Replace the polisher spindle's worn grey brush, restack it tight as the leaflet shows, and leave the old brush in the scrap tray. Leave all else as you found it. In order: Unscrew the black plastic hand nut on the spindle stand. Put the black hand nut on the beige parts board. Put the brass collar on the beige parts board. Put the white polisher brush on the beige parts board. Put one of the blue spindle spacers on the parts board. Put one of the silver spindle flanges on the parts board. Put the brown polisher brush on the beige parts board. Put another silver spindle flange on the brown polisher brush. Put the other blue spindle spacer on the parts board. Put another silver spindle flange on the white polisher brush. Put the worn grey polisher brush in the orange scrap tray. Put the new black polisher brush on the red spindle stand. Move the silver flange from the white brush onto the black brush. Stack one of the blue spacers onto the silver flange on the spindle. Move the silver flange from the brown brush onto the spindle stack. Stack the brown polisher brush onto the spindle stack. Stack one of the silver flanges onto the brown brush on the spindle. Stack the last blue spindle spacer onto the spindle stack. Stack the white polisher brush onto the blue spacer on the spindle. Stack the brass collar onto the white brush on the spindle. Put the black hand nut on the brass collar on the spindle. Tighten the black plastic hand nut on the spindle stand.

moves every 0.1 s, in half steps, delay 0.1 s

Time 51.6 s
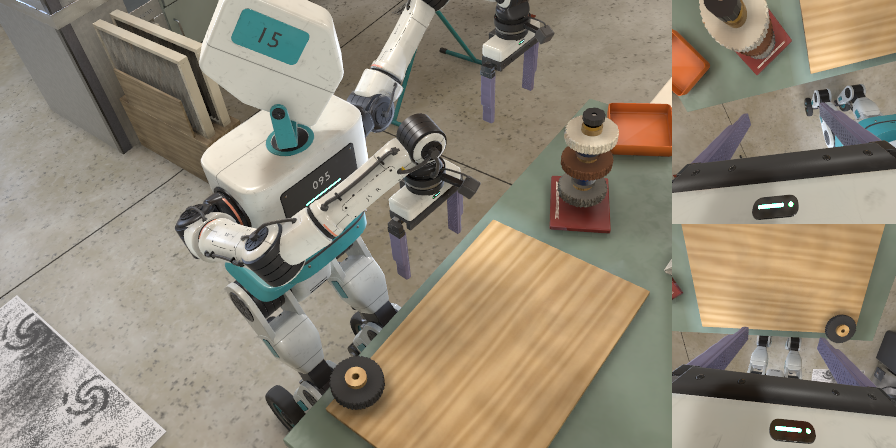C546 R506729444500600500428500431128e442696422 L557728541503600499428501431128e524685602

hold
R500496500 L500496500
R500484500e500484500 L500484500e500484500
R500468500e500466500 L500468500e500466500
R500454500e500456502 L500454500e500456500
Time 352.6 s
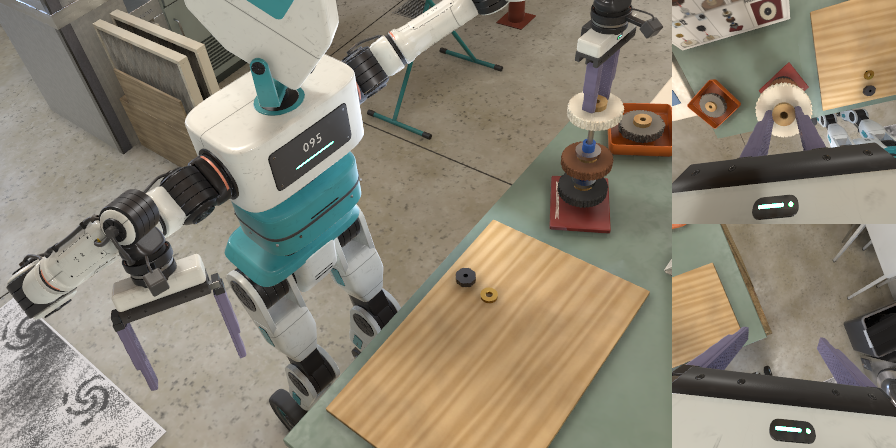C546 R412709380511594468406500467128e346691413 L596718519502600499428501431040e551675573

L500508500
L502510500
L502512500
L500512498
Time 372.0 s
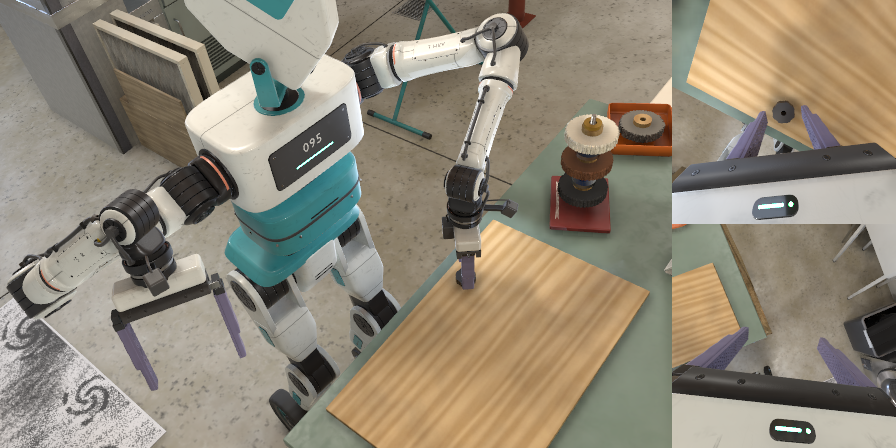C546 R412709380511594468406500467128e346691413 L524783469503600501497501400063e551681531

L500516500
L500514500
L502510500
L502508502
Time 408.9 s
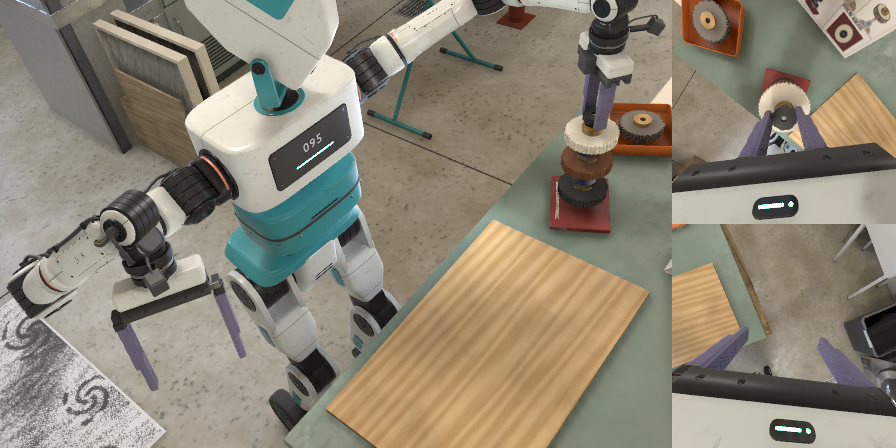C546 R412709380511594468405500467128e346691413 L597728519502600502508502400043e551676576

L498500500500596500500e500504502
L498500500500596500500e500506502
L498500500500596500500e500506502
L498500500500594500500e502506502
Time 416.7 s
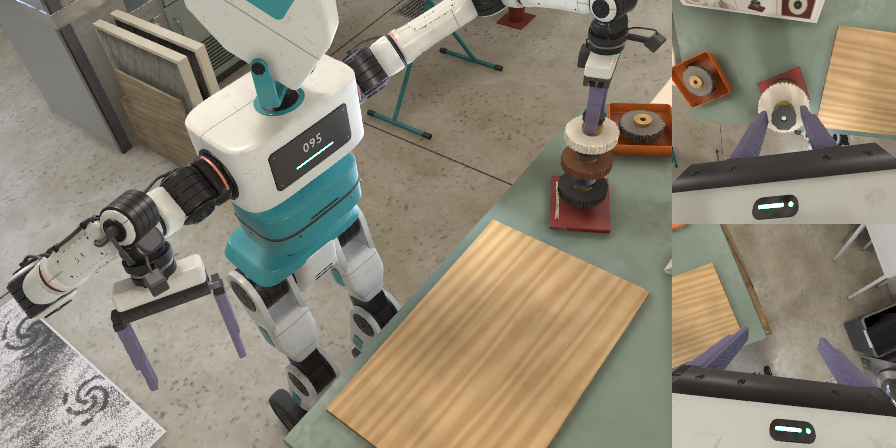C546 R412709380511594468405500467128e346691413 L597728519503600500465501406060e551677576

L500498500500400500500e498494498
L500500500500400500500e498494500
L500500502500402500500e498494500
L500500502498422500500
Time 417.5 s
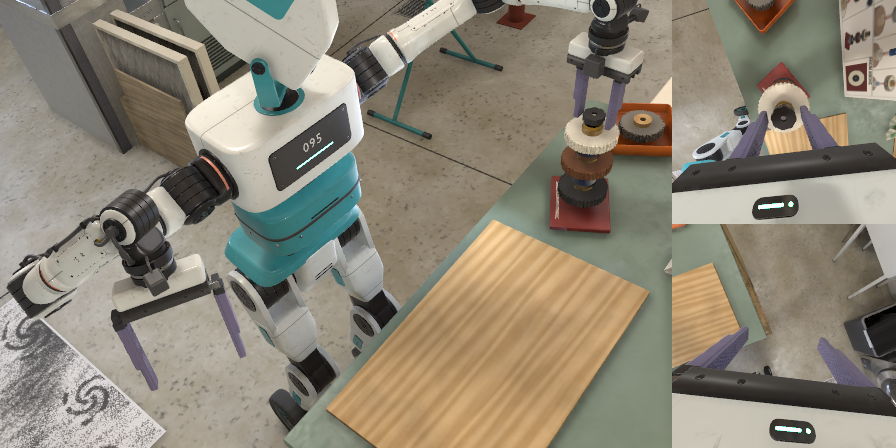C546 R412709380511594468406500467128e346691413 L597728519501600503569501428060e550676576

L500500500500502500460
L500500500500500500460
L500500500500500500460
L500500500500500500460
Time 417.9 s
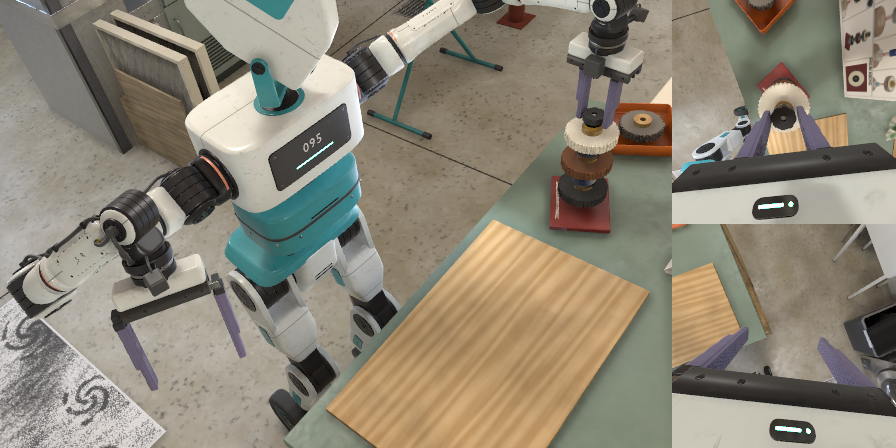C546 R412709380511594468406500467128e346691413 L597728519501600503569501428042e550676576

L502500498500500500490
L502500498500500500490
L502500498500500500490
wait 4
L502500500500506500500
L502500500500514500500
L502500500500522500500
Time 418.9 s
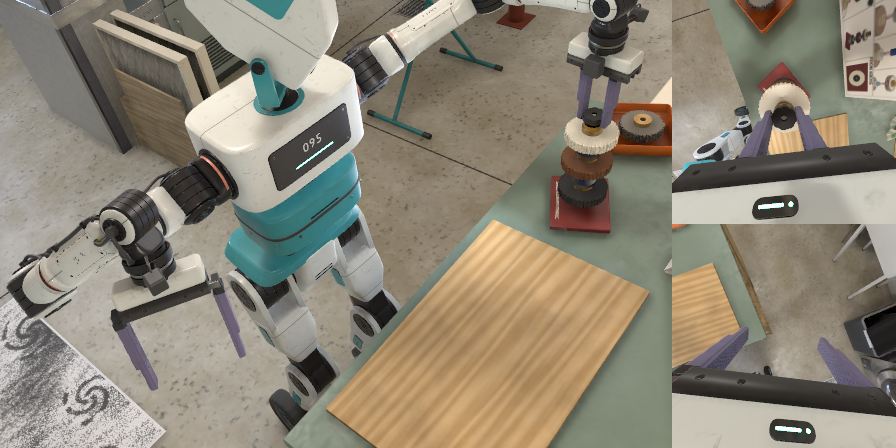C546 R412708380511594468406500467128e346691413 L597728519501600503568501426042e551676576

L502500500500528500500
L502500500500530500500
L500500498500532500500
L500500498500532500500
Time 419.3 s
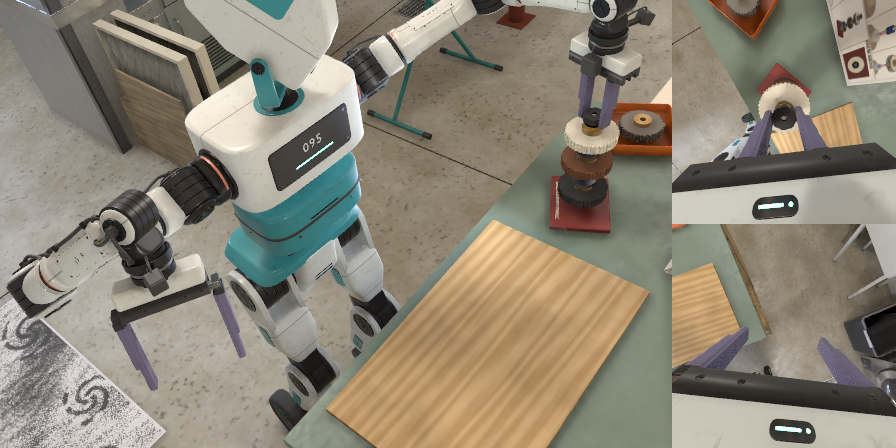C546 R412709380511594468406500467128e346691413 L597728519502600503553501415042e551676576

L500502498500530500500e498496500
L500502500500524500500
L500500500500516500500
L500500500500508500500
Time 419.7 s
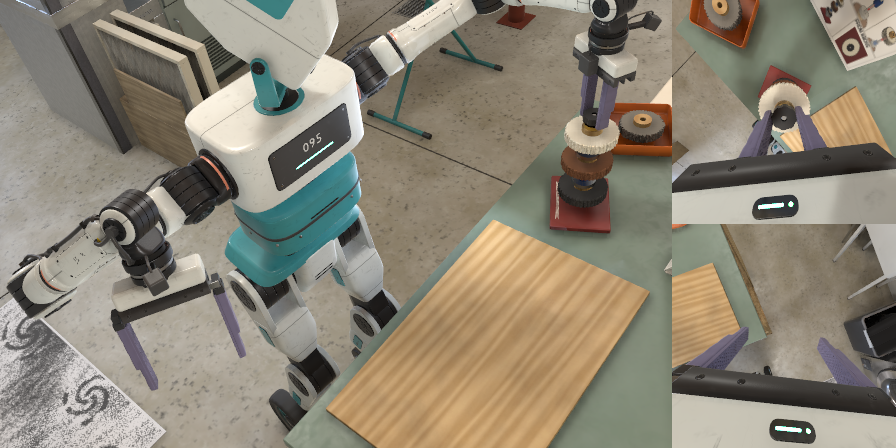C546 R412708380511594468406500467128e346691413 L597728519502600502533501406042e551676576

hold
hold
L500502500500506500500
L500502500500512500500
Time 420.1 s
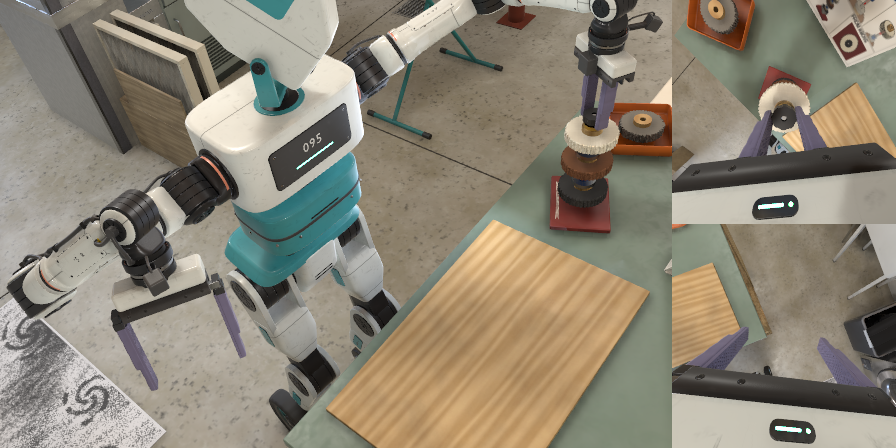C546 R412709380511594468406500467128e346691413 L597728519502600502530501405042e551676576

L500502500500520500500
L500502500500528500500
L500502500500532500500
L500500500500532500500
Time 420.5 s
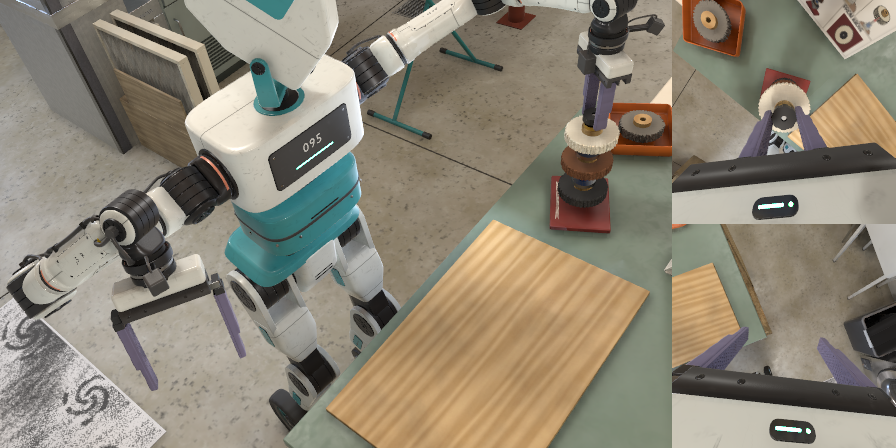C546 R412709380511594468406500467128e346691413 L597728519503600502515501401042e551677576

L500500500500530500500
L500500500500528500500
L500500500500524500500
L500500500500516500500
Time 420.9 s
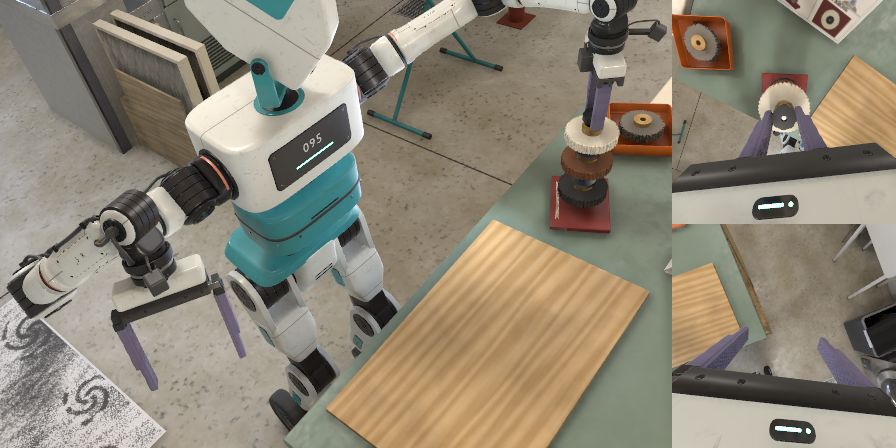C546 R412709380511594468406500467128e346691413 L597728519503600501492501400042e551678576

L500500500500508500500
hold
hold
L500500500500506500500
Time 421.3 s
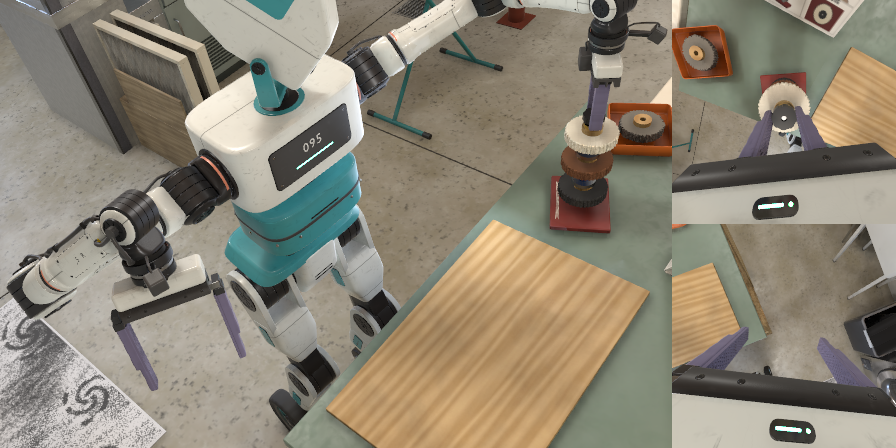C546 R412709380511594468406500467128e346691413 L597728519503600501484501401042e551678576

L500500500500512500500e498494498
L500500500500520500500e498494498
L500500500500528500500
L500502500500530500500
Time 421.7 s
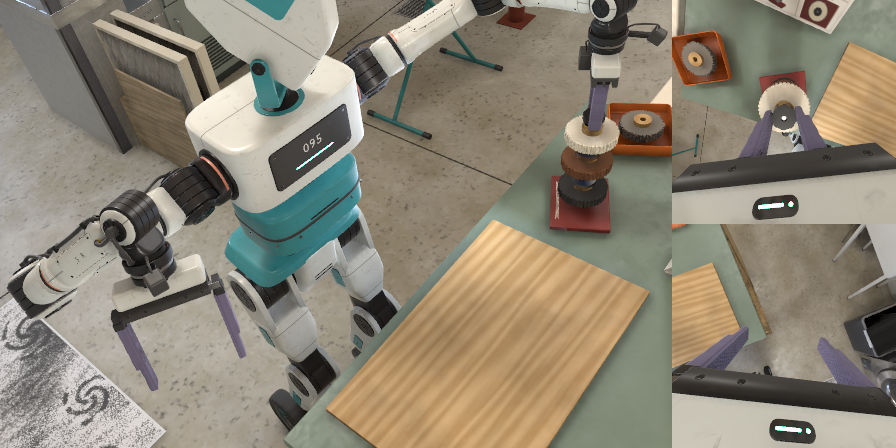C546 R412709380511594468406500467128e346691413 L597728519503600501475501403042e551677576

L500502500500530500500
L500502500500530500500
L500502500500530500500
L500500500500524500500
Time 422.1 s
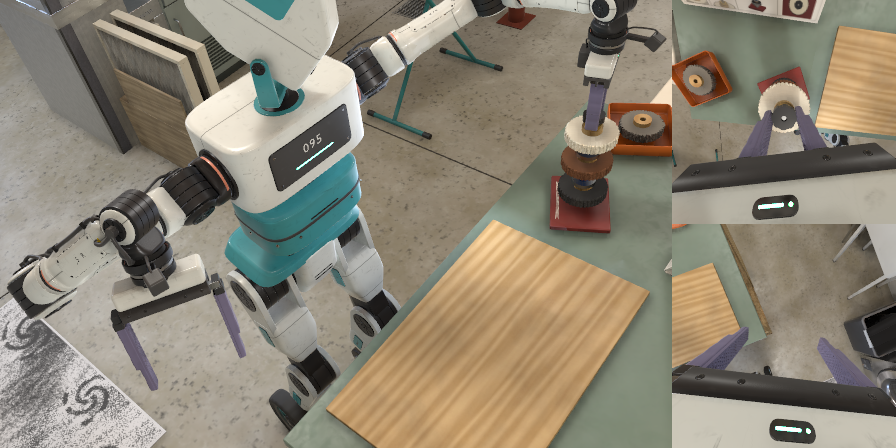C546 R412708380511594468406500467128e346691413 L597728519503600500454501411042e551678576

L500500500500516500500
L500500500500508500500
hold
hold
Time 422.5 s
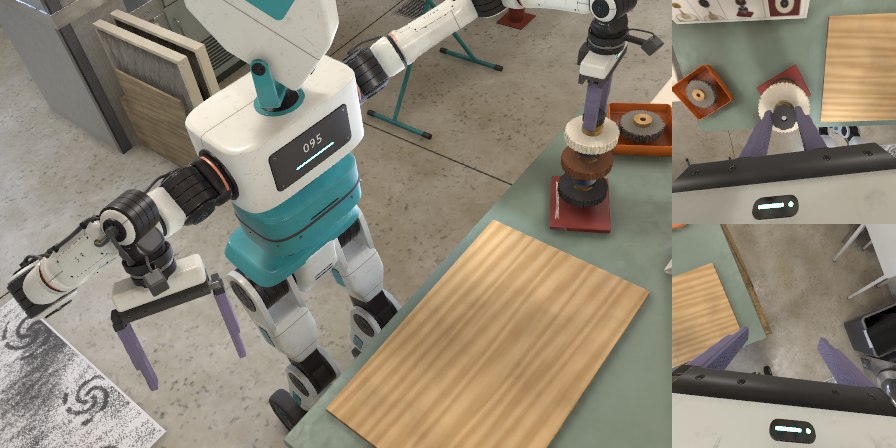C546 R412709380511594468406500467128e346691413 L597728519503600499443501418042e551678576

L500500500500506500500
L500500500500512500500
L500500500500520500500
L500500500500528500500
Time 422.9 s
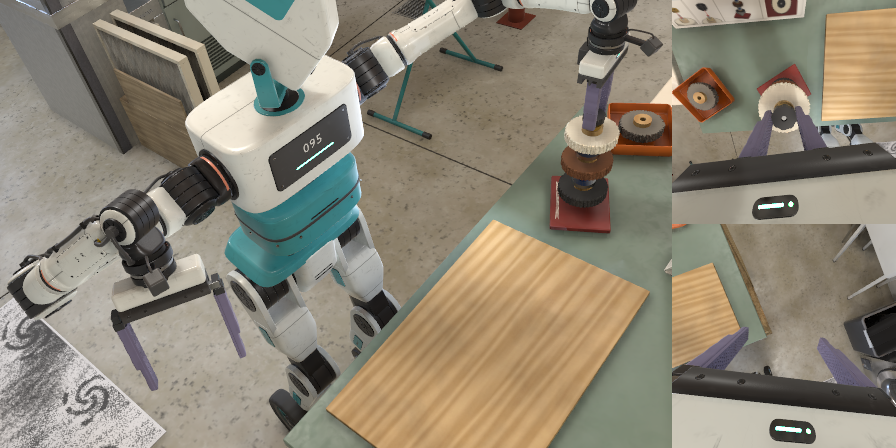C546 R412709380511594468406500467128e346691413 L597728519503600499439501421042e551678576

L500500502500530500500e498496500
L500500502500530500500e498494500
L500500500500532500500
L500500500500530500500
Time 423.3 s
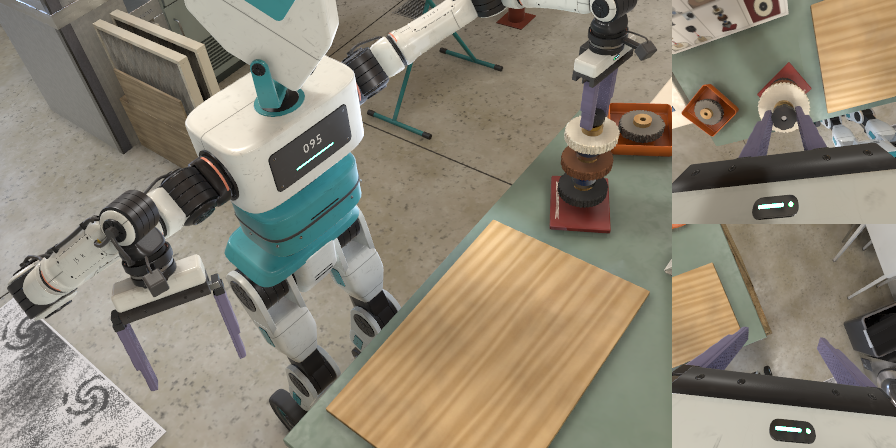C546 R412709379511594468406500467128e346691413 L597728519503600499423501436042e551678576

L498500500500524500500
L498500500500516500500
L498500502500508500500
hold
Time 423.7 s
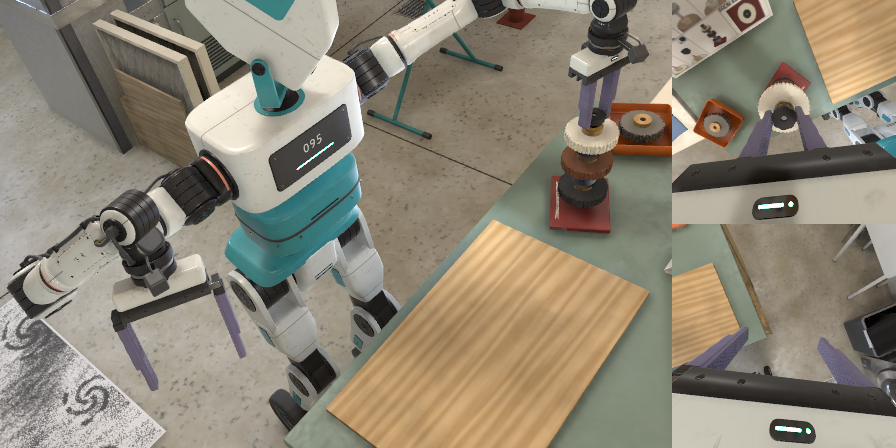C546 R412709380511594468406500467128e346691413 L597728519502600498413501451042e551678576

hold
L500500500500506500500
L500500500500512500500
L500500500500520500500
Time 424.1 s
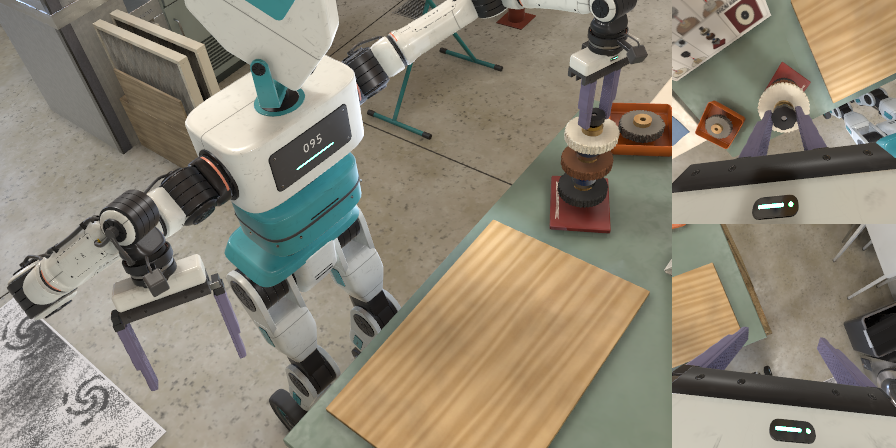C546 R412709380511594468406500467128e346691413 L597728519502600498411501454042e551679576

L500502500500528500500
L500502502500532500500
L500502502500532500500
L500502502500530500500
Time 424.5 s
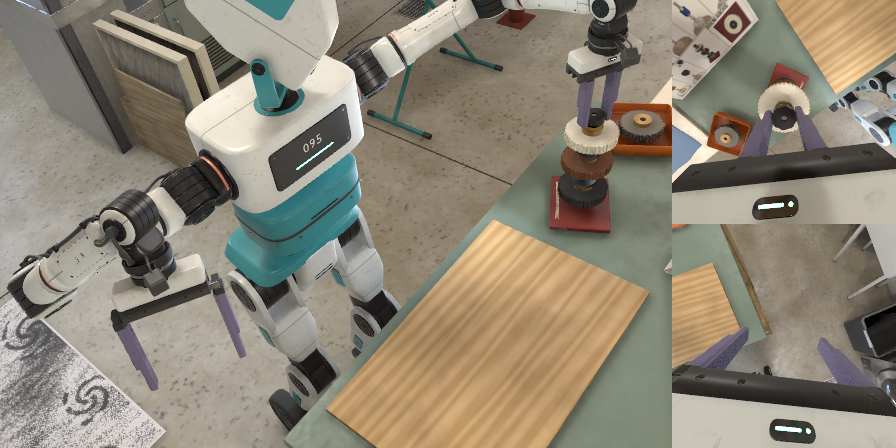C546 R412709380511594468406500467128e346691413 L597728519502600498404501471042e552679576

L500502502500530500500
L500502500500524500500e500494498
L502502500500516500500
hold
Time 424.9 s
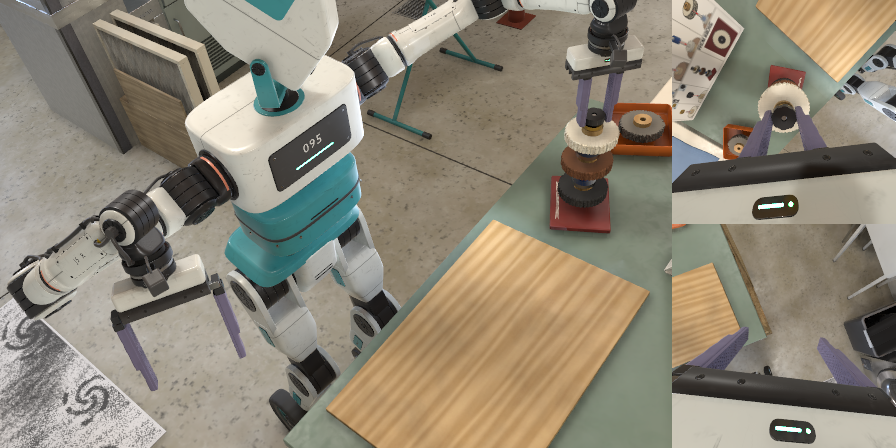C546 R412709380511594468406500467128e346691413 L597728519502600497400501492042e552679576

L502502502500504500500
hold
hold
L502502502500506500500
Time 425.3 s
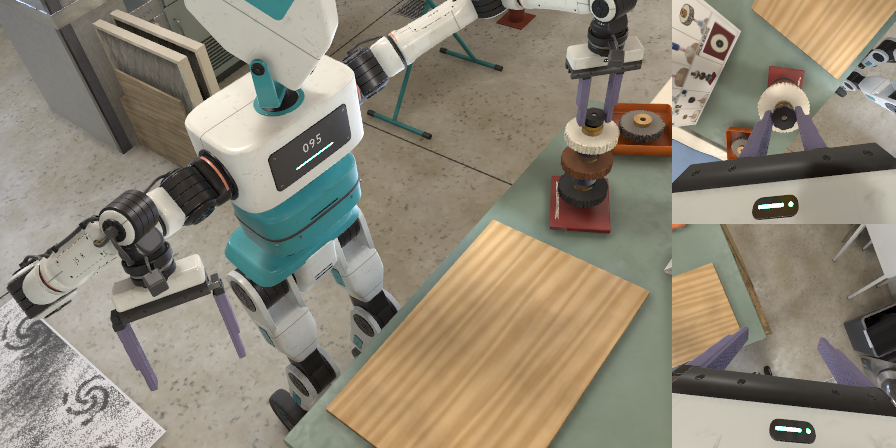C546 R412709380511594468406500467128e346691413 L597728519501600497400501496042e552679576

L502502502500512500500
L502502502500520500500
L502500502500528500500
L502500502500532500500
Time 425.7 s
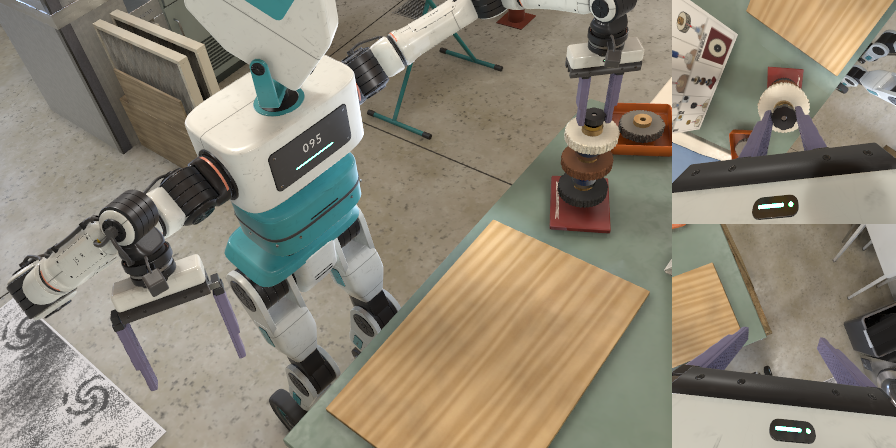C546 R412709380511594468406500467128e346691413 L597728519501600497400501504042e552679576

L503500504500532500500
L503500504500532500500
L503500504500530500500
L502500502500524500500
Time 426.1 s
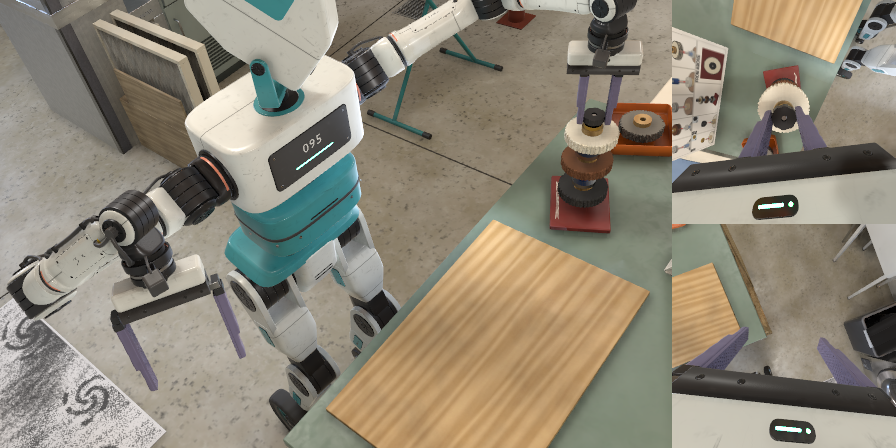C546 R412709379511594468406500467128e346691413 L597728519500600497404501527042e552680576

L502500502500518500500
hold
hold
L503500504500506500500
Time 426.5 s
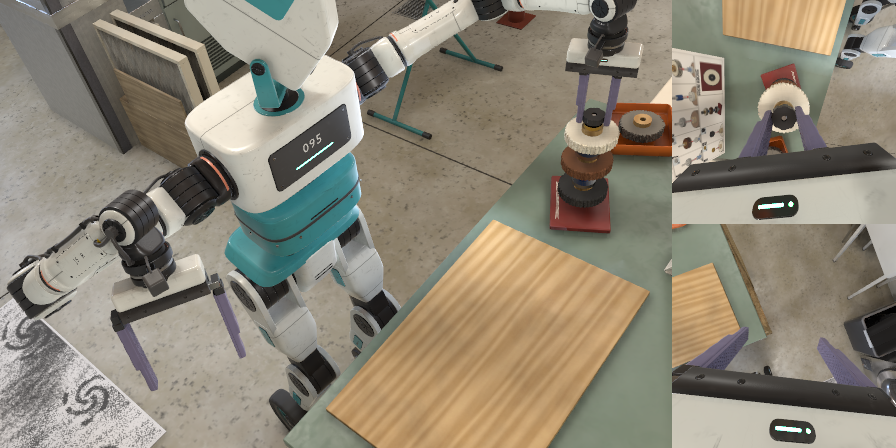C546 R412709380511594468406500467128e346691413 L597728519500600497408501539042e552680576

L503500504500510500500
L503500504502514500500
L502500502502520500500
L502500502500522500500e498494498
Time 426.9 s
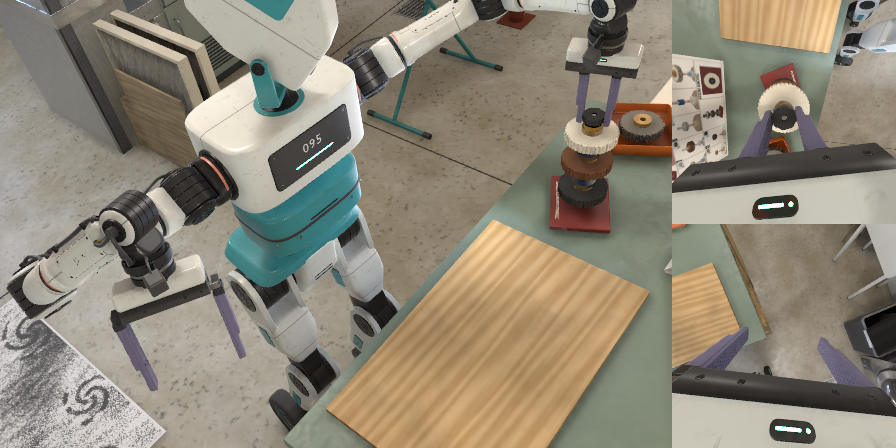C546 R412709380511594468406500467128e346691413 L597728519500600497410501544042e552680576

L502500502500520500500e498494500
L503500504500516500500
L501500504500512500500
hold
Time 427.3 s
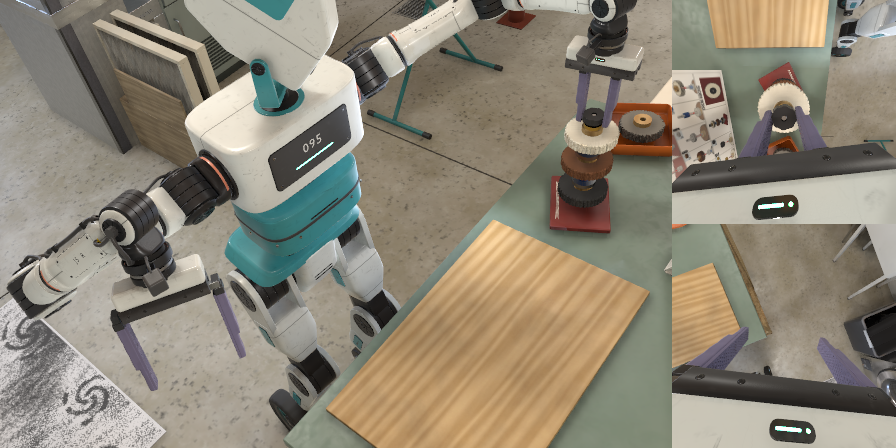C546 R412708380511594468406500467128e346691413 L597728519499600497417501556042e552680576

hold
hold
L502500502502508500500
L502500502502514500500
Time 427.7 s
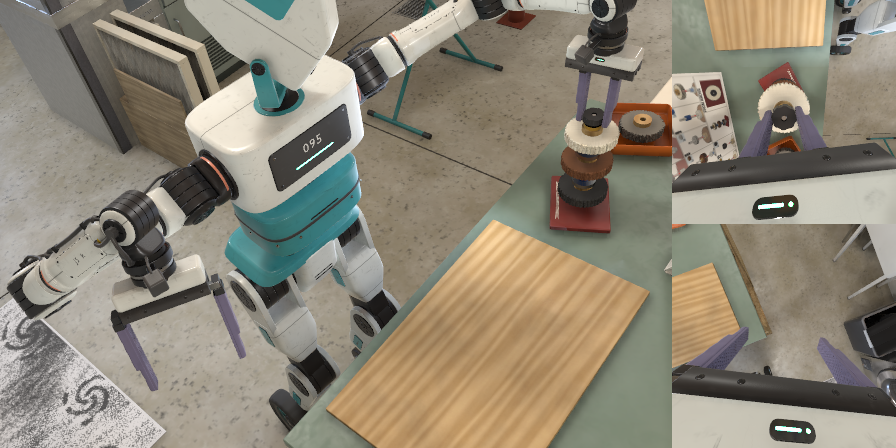C546 R412709379511594468406500467128e346691413 L597728519499600497418501558042e552680576

L502500502500518500500
L503500504500522500500
L503500504500526500500
L505498503500526500500
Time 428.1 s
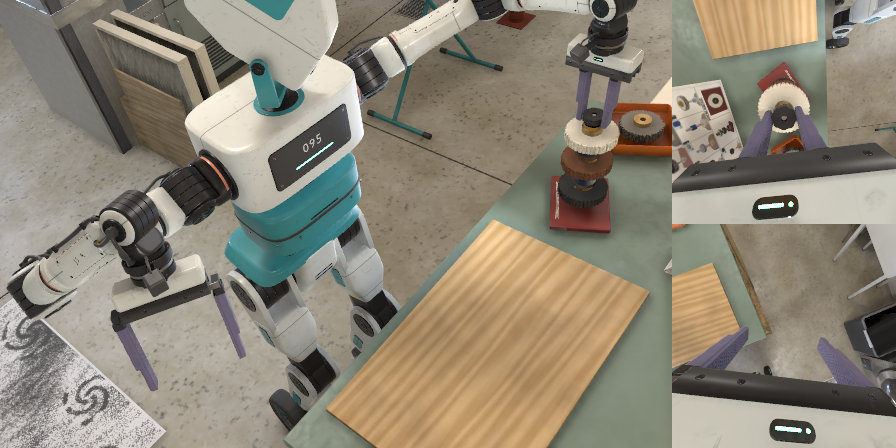C546 R412709380511594468406500467128e346691413 L597728519499600497427501568042e552680576

L504498501500520500500
L504498501502514500500
L504498501502510498500
hold
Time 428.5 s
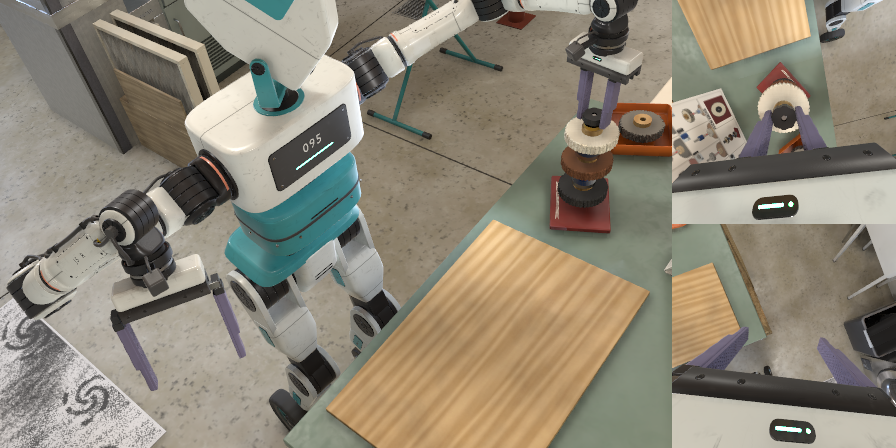C546 R412709380511594468406500467128e346691413 L597728519498600497435501576042e552680576

hold
L504500501500508500500
L502500502500514500500
L502500502500520498500
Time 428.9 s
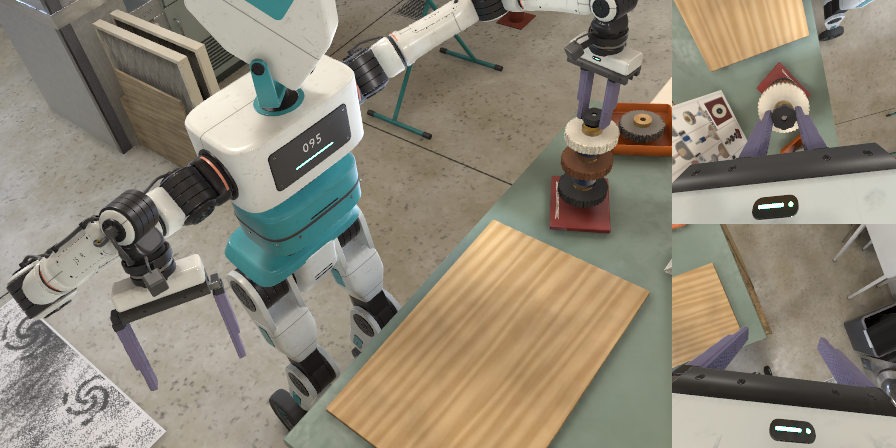C546 R412709380511594468406500467128e346691413 L597728519498600497438501578042e552681575

L502500502500524498500
L504500501500526500500
L504500501500526500500
L502500502500522498500
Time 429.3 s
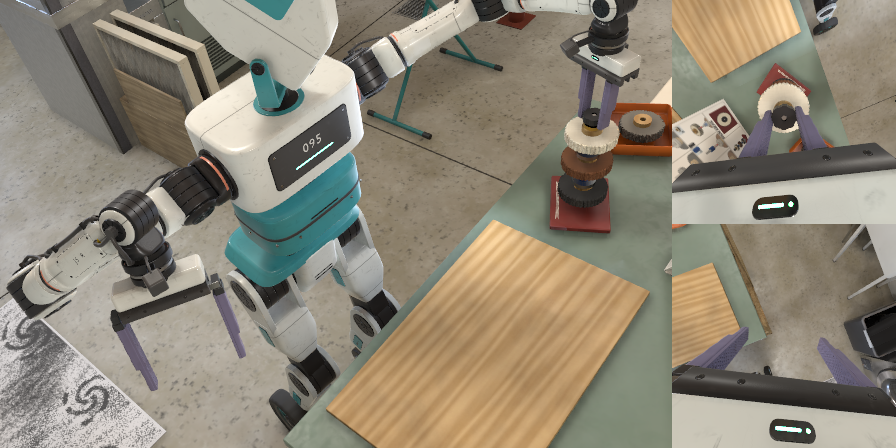C546 R412709380511594468406500467128e346691413 L597728519498600498450501587042e552681575

L502500502500516498500e496494503
hold
hold
hold
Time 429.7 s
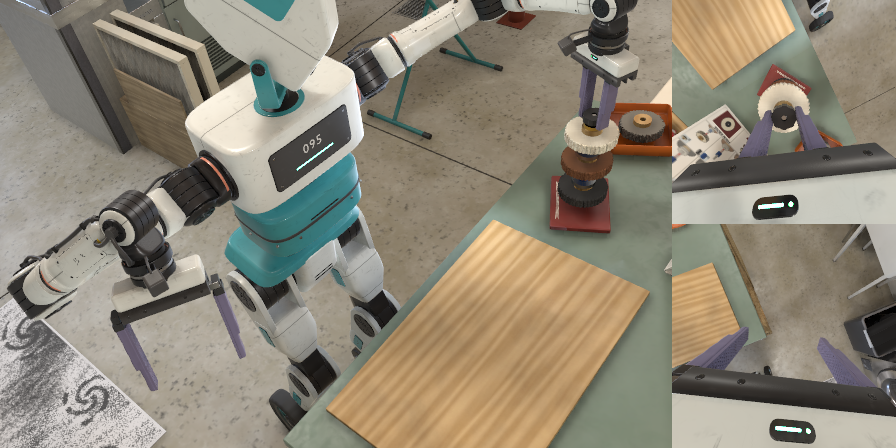C546 R412709380511594468406500467128e346691413 L597728519498600498457501590042e552680576

hold
L502500502500510500500
L502500502500514500500
L502500502500520500500
L502500502500526498500
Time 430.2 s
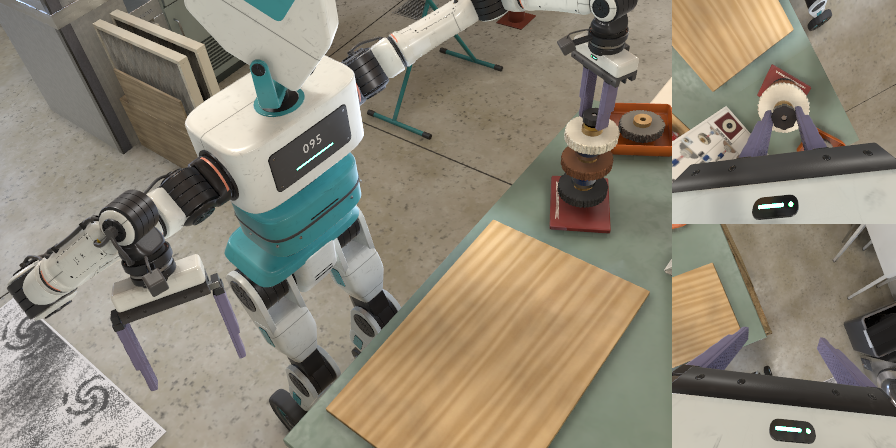C546 R412709380511594468406500467128e346691413 L597728519498600498461501592042e552680576

L504500501500528498500
L504500501500526500500
L504500501500522500500
L502500502500518498500
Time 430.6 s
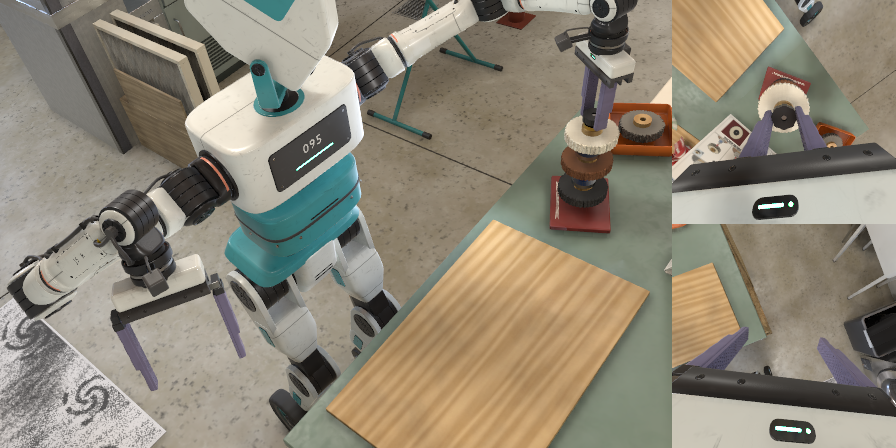C546 R412709380511594468406500467128e346691413 L597728519497600498476501597042e552681575

hold
hold
L502500500500510500500
L502500500500516500500
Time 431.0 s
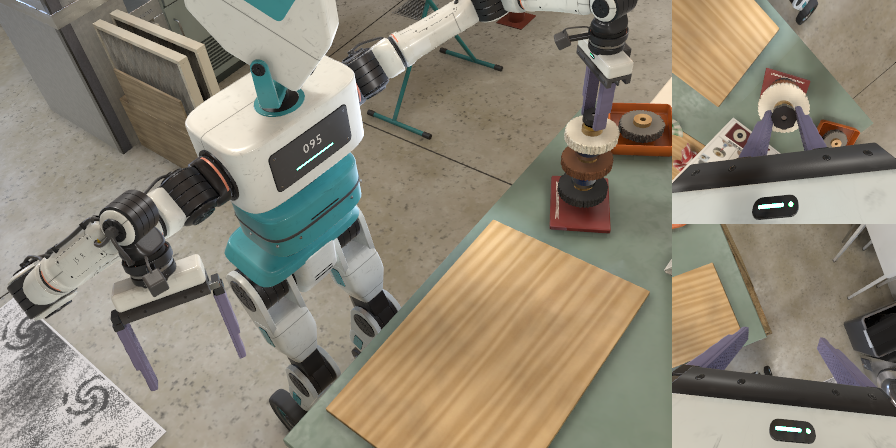C546 R412709380511594468406500467128e346691413 L597728519497600498482501598042e552681576

L502500500500522500500
L502500500500526498500
L502500500500528498500
L500500502500528500500
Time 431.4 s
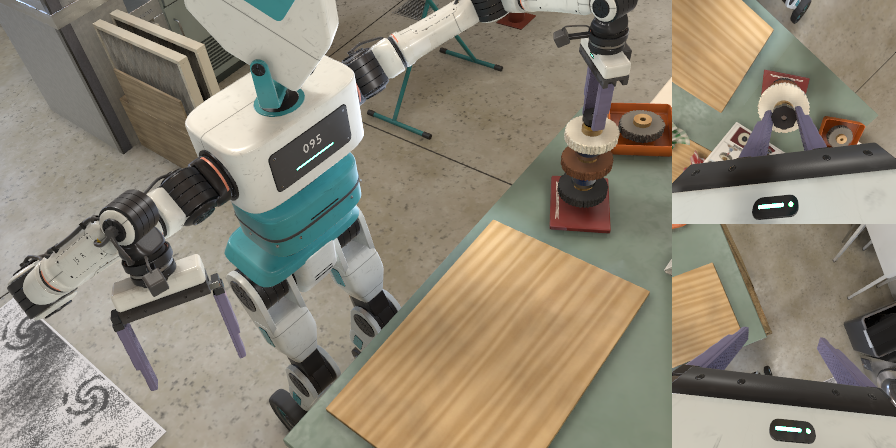C546 R412709380511594468406500467128e346691413 L597728519497600499493501600042e552681576

L500500500500524500500
L500500500500518500500
L500500500500512500500
hold
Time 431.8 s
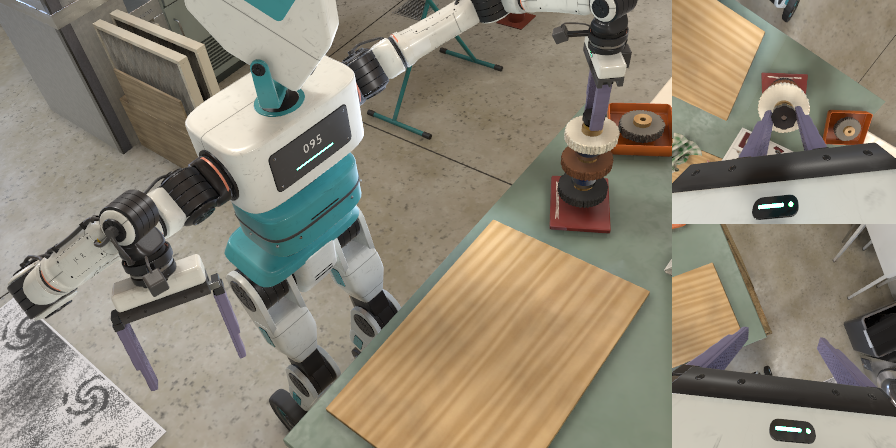C546 R412709380511594468406500467128e346691413 L597728519497600499506501600042e553682575

hold
L502500500500512500500
L502502502500518500500e498494500
L502502502500522500500
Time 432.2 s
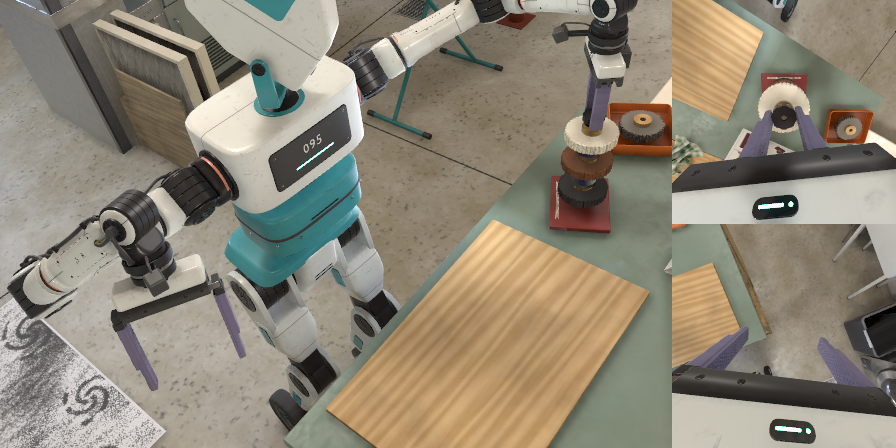C546 R412709380511594468406500467128e346691413 L597728519497600499509501600042e553682575

L502502500500526500500
L502500500500530500500
L502500502500530500500
L502500502500524498500
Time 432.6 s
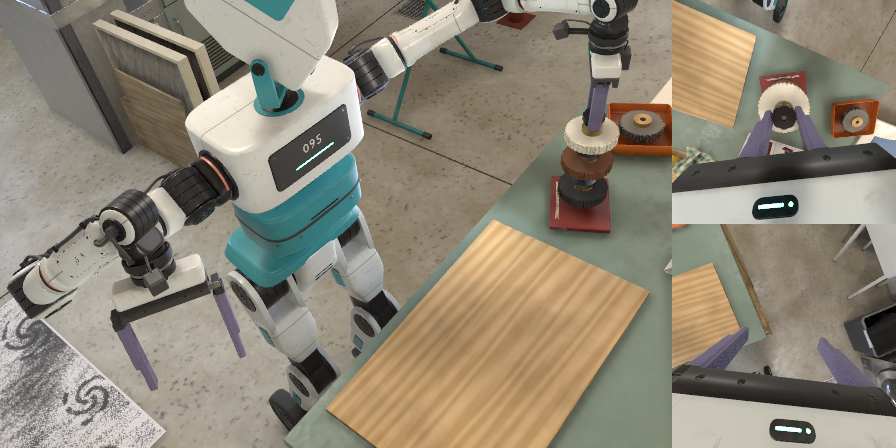C546 R412709380511594468406500467128e346691413 L597728519497600500523501597042e552681575

L500500502500518498500
L500500502500514500500
hold
hold
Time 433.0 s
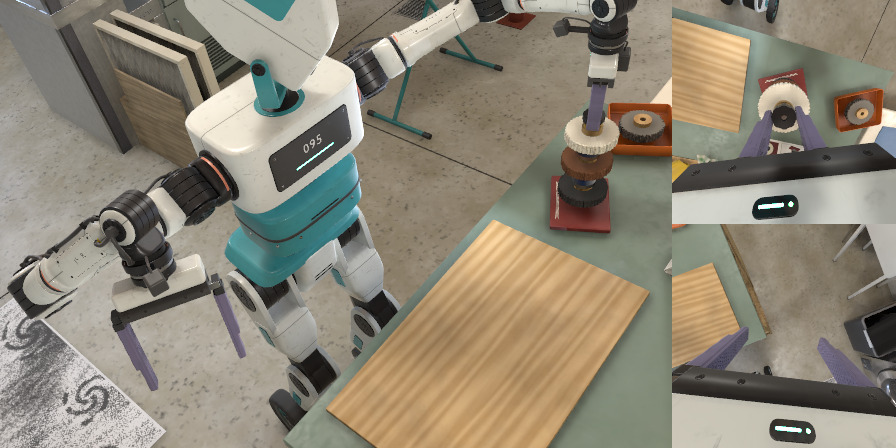C546 R412709380511594468406500467128e346691413 L597728519497600500532501595042e552681576

L500500502500512500500
L500500502500516500500
L500500502500522500500
L500500502500528500500
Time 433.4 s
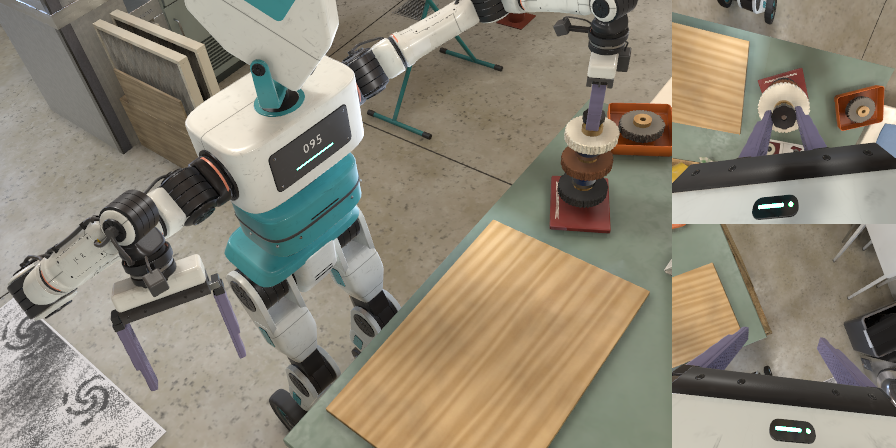C546 R412709380511594468406500467128e346691413 L597728519497600500536501593042e553682575

L500500502500528500500
L500500502500528500500
L500498502500524500500
L500498502500518500500
